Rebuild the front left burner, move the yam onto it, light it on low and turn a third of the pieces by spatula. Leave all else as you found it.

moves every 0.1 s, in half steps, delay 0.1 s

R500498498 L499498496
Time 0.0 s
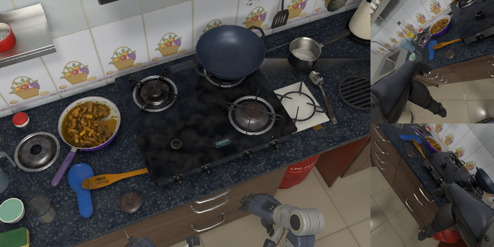C558 R551791344500600500431500572096t515488623i521606624m504606625r487607622l472604602e559799283 L472779314500600500569500428096t515512623i521394624m504394625r487393622l472396602e499787246

R499504496e500506500 L499504496
R499518496e500518500 L500518498e500518500
R499534496e500534498 L500534498e500534500
R500546498e499542494 L502546498e499544496
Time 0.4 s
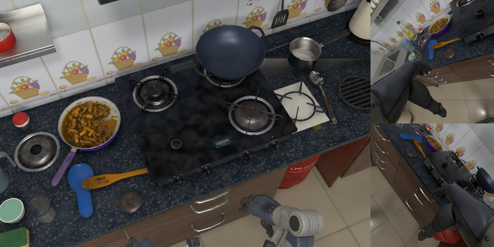C558 R551794344500600500431500572096t515488623i521606624m504606625r487607622l472604602e559801282 L472782314500600500569500428096t515512623i521394624m504394625r487393622l472396602e499788245

R500550498e499542490 L501550496e499546494
R500546498e499542492 L499546496e499544494
R501540496e500540498 L500540498e500542498
R501536496e500540502 L500538498e500540502
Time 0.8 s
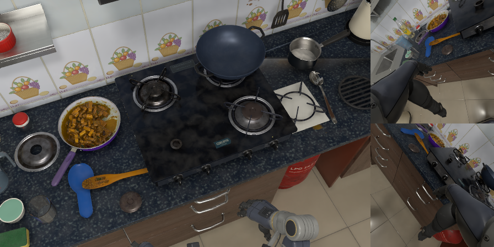C558 R551805344500600500431500572096t515488623i521606624m504606625r487607622l472604602e559810280 L472793314500600500569500428096t515512623i521394624m504394625r487393622l472396602e499798244

R500528498e502540512 L500530498e501536506
R500516498e502530518 L500516498e501524510
hold
L499498496
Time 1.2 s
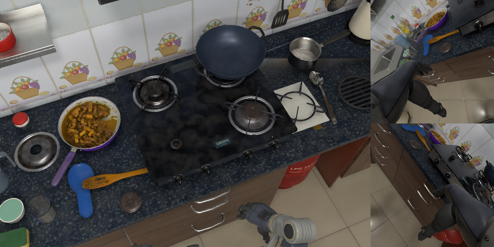C558 R551811344500600500431500572096t515488623i521606624m504606625r487607622l472604602e559818282 L472798314500600500569500428096t515512623i521394624m504394625r487393622l472396602e499805246

R499498496
hold
hold
B504499497
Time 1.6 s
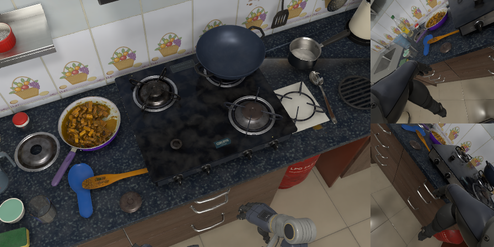C558 R551810344500600500431500572096t515488623i521606624m504606625r487607622l472604602e559818283 L472798314500600500569500428096t515512623i521394624m504394625r487393622l472396602e499805246

B512498490
B522496482
B532494474
B541491466
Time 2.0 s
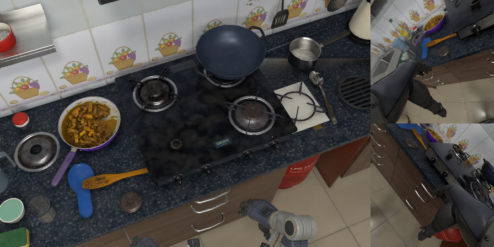C558 R552810348500600500434500575096t515488623i521606624m504606625r487607622l472604602e558818286 L472798321500600500566500425096t515512623i521394624m504394625r487393622l472396602e496805251

B549490460
B554489456
B556488454
B557487453
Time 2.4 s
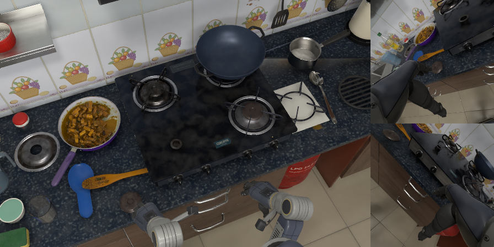C558 R555810365500600500444500583096t515488623i521606624m504606625r487607622l472604602e554818301 L472798349500600500557500418096t515512623i521394624m504394625r487393622l472396602e489805273

B557487453
B554488455
B549490459
L501498494 B542491465
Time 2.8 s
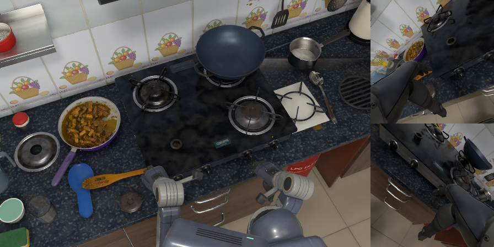C558 R562811383500600500456500590096t515488623i521606624m504606625r487607622l472604602e552818320 L478798378500600500544500410096t515512623i521394624m504394625r487393622l472396602e483805301

B534493472
B524495480
B514498488
hold
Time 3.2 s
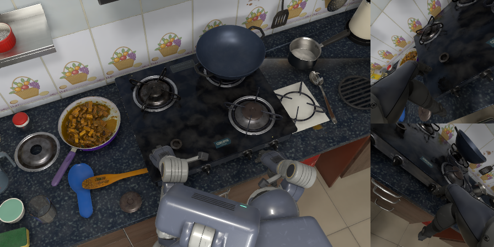C558 R567811392500600499463500593096t515488623i521606624m504606625r487607622l472604602e552818331 L483798394500600500537500407096t515512623i521394624m504394625r487393622l472396602e482806319

hold
hold
hold
hold
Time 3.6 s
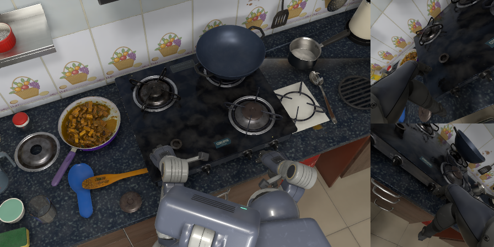C558 R567810391500600500463500593096t515488623i521606624m504606625r487607622l472604602e551818332 L483798393500600500537500407096t515512623i521394624m504394625r487393622l472396602e482806320

hold
hold
hold
hold
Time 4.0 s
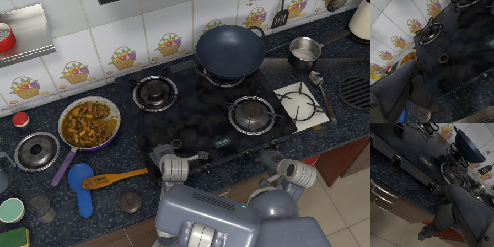C558 R567810392500600500463500593096t515488623i521606624m504606625r487607622l472604602e552818332 L483798394500600500537500407096t515512623i521394624m504394625r487393622l472396602e482805320

hold
hold
Li501500500r500505501
Lm501500500r500528499l501515506
Li502500500m502500500r501560477l505546502
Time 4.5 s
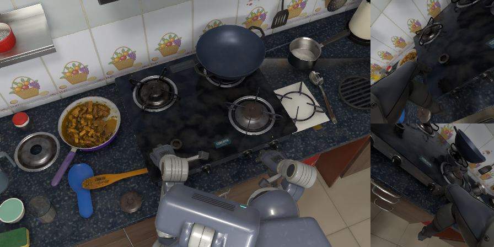C558 R567810392500600500463500593096t515488623i521606624m504606625r487607622l472604602e551818332 L483798394500600500537500407096t515512623i522395624m504394625r487397622l472396602e482805320

Lr502558452l507563477
Lr505533448l506547454
Lr503508468l504518458
Lr500501492
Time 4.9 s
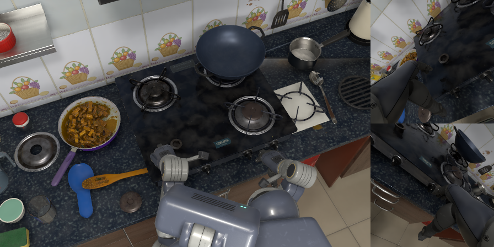C558 R567810392500600500463500593096t515488623i521606624m504606625r487607622l472604602e551818332 L483798394500600500537500407096t515512623i523394624m506394625r490460572l478463573e482805320

Lr500500498l501500496
L488498502t500494501i500510501m500507500r499499498l500499497
L463496509t500488501i500515501m500512500
L434494517t500488501i501513500m500512500l500499498
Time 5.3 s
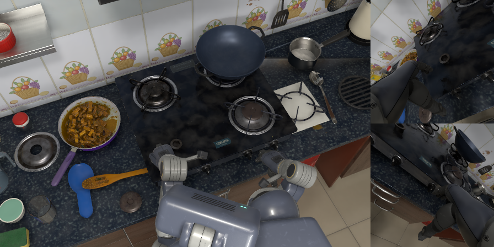C558 R567810392500600500463500593096t515488623i521606624m504606625r487607622l472604602e551818332 L481798394500600500537500407094t515509624i523401625m506398625r490460567l479461561e481805321

L410492524t500487500i501511500m500512500
L397490528t500488500i500505500m500512500
L391490528t500494500i500506500m500505500
L389490529t500495500m500505500
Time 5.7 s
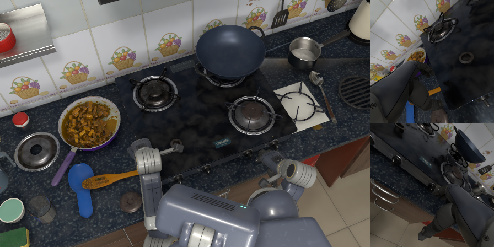C558 R567810392500600500463500593096t515488623i521606624m504606625r487607622l472604602e551818332 L461796400500600500537499407064t515493624i524414625m506414625r490459566l479461560e477804326

L391490528t500494500i500503500r500500499
L393490528t500499500m500502500r500501500
L393494528500498500500t500495500i500503500m500503500
L392500526500496502500t500501500i500500501m500501500e465476539
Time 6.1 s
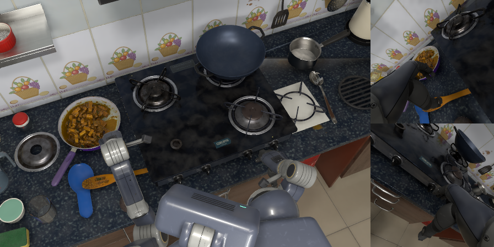C558 R567810392500600500463500593096t515488623i521606624m504606625r487607622l472604602e551818332 L437794407500600499537499407057t515489624i524417625m506416625r490460566l479461559e469800336

L392504524500494502500i500499500
L392508522498492502500
L390512522498492502500
L392516522499490504500
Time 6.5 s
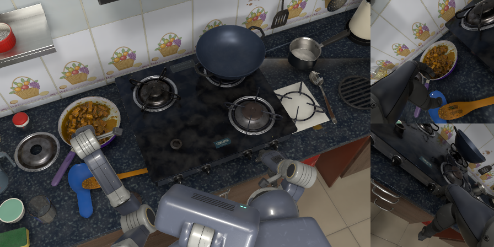C558 R567810392500600500463500593096t515488623i521606624m504606625r487607622l472604602e552819332 L413796413499600497541498409056t515489624i524417625m506417625r490460566l479461559e460795344

L394520520497488504500
L398524519497486504500
L398524521497484504500
L400524523495484505500
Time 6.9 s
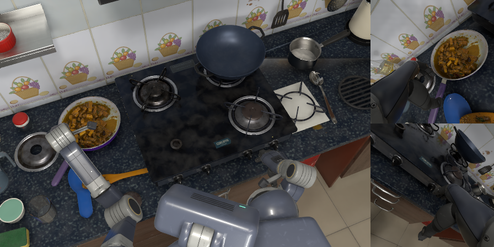C558 R567810392500600500463500593096t515488623i521606624m504606625r487607622l472604602e552819332 L390801418498600494549496413057t515489624i524417625m506417625r490460566l479461559e448789349

L400526523495484505500
L398528521495484507500
L396528522497484506500
L404526521497484504500
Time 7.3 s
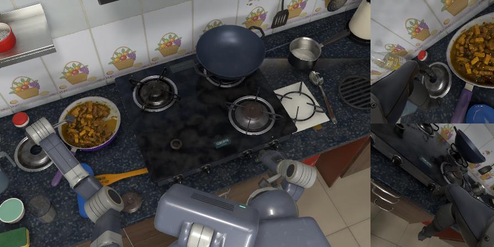C558 R566810392500600500463500593096t515488623i521606624m504606625r487607622l472604602e552819332 L367807423496599488559493420057t515489624i524417625m506417625r490460566l479461559e435780352

L420520518497486504500
L443514513499490504500
L474506505
hold
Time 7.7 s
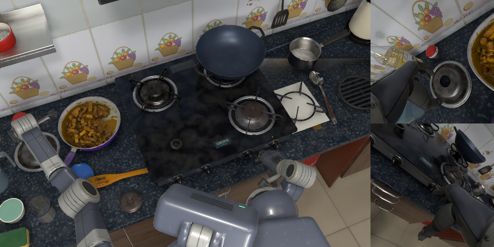C558 R566810392500600500463500593096t515488623i521606624m504606625r487607622l472604602e552819332 L351811426496599485566492426057t515489624i524417625m506417625r490460566l479461559e419766353

hold
hold
hold
hold
L503498494
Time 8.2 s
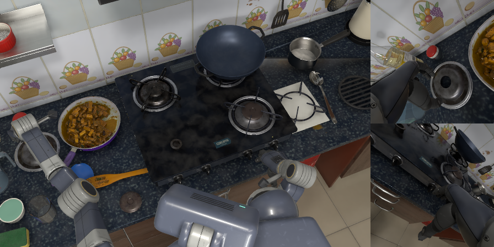C558 R566810392500600500463500593096t515488623i521606624m504606625r487607622l472604602e552819332 L352811426495599486566493426057t515489624i524417625m506417625r490460566l479461559e419766352

hold
hold
hold
hold
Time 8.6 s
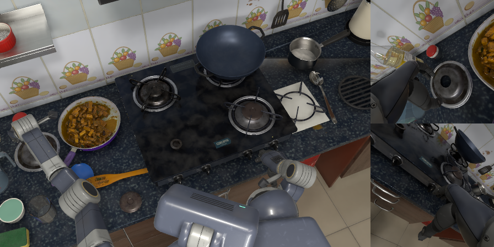C558 R566810392500600500463500593096t515488623i521606624m504606625r487607622l472604602e552819332 L352811426495599486566493426057t515489624i524417625m506417625r490460566l479461559e419767352

L504522498
L507546495
L509564493
L507568495500500502500
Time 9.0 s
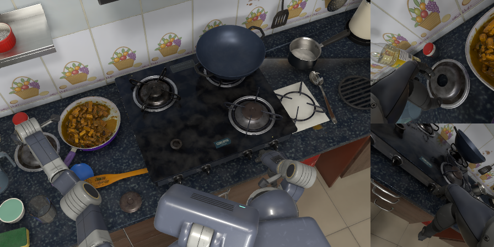C558 R566810392500600500463500593096t515488623i521606624m504606625r487607622l472604602e552819332 L353818425495599486566493426057t515489624i524417625m506417625r490460566l479461559e420769352

L507562495
L506548497
L504534498
L502522498
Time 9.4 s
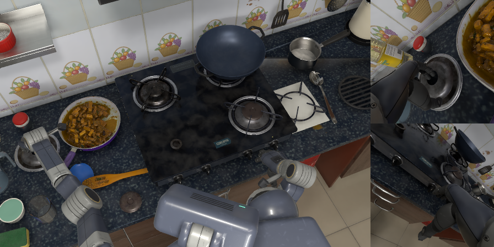C558 R566810392500600500463500593096t515488623i521606624m504606625r487607622l472604602e552819332 L354831425494599485566493426057t515489624i524417625m506417625r490460566l479461559e420773350

L502512498
hold
hold
hold
hold
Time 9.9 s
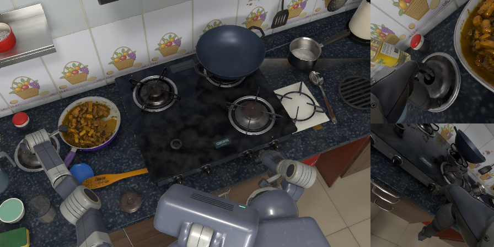C558 R566810392500600500463500593096t515488623i521606624m504606625r487607622l472604602e552819332 L354833425494599486566493426057t515489624i524417625m506417625r490460566l479461559e419773350

Li497491500m498507500
Li497496501m498509502
Li497497501m498509502
Li499499501m499510501
Li500497501m500512499
